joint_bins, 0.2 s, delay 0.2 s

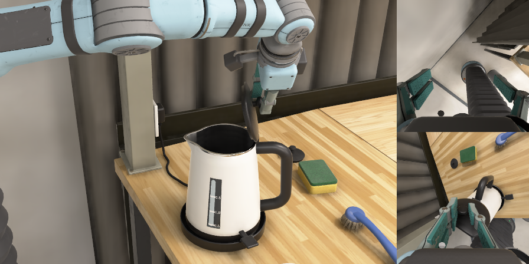R joints -27 109 53 153 -67 15, 394 -589 1214, 47 26 -84, -73 -42 -54, 23. L joints 102 0 13 0 -114 0, 551 212 1299, 0 0 -100, 0 -100 0, 120. Torso joints 502. Camera -447 -845 1654, 78 36 -51, 42 -91 0

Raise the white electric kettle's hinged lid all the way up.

124 129 125 134 127 127 44 128 128 128 128 128 128 255 128
